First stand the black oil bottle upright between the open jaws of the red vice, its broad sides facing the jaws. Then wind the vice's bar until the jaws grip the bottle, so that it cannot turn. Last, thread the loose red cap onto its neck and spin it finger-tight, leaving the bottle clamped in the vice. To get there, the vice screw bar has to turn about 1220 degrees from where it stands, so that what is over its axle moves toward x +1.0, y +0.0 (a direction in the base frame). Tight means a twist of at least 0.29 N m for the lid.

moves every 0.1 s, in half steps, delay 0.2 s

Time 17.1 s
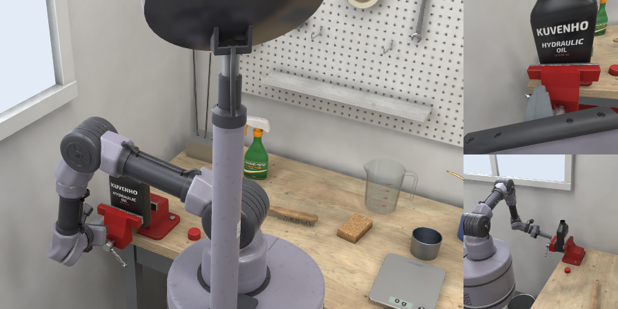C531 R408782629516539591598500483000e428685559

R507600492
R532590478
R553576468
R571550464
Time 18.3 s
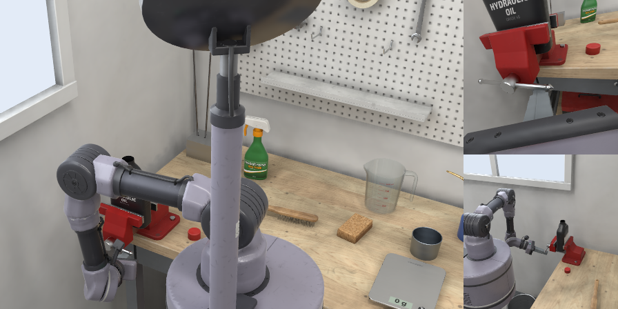C531 R432795616512540591599501486000e426687557

R441432535
R425458543
R417484544
R416514542
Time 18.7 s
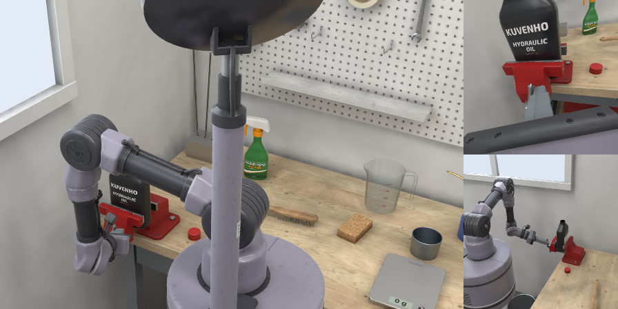C531 R423779622514540591599501484000e430674558

R422542537
R445554524
R469552508
R488534499
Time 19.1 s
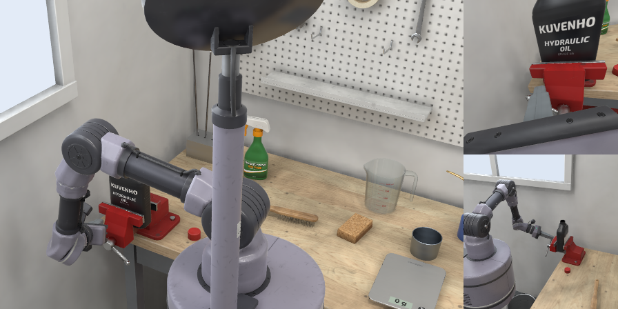C531 R407784631516539591599500483000e428686560

hold
R496504497
hold
R496506497
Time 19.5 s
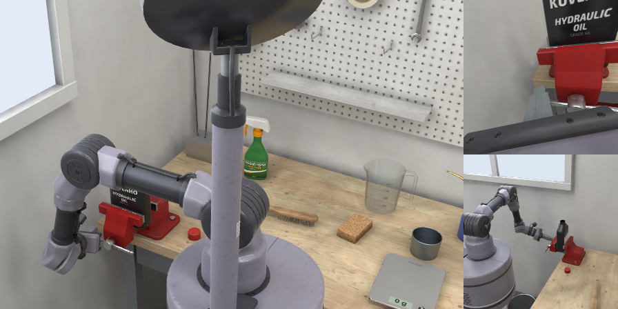C531 R405790632515538591599501484000e427690560

R497518499
R497536499
R502556499
R511568495
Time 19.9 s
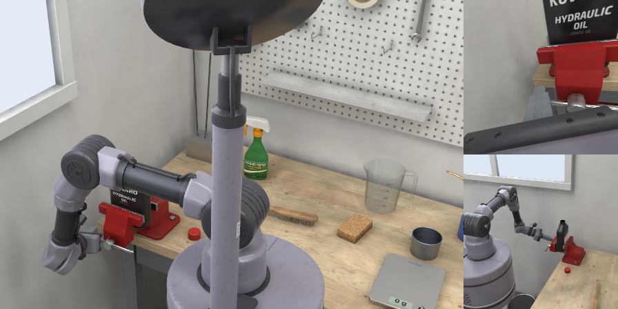C531 R405792632514538591599501484000e427693561

R527568487
R542562477
R555548471
R562530468
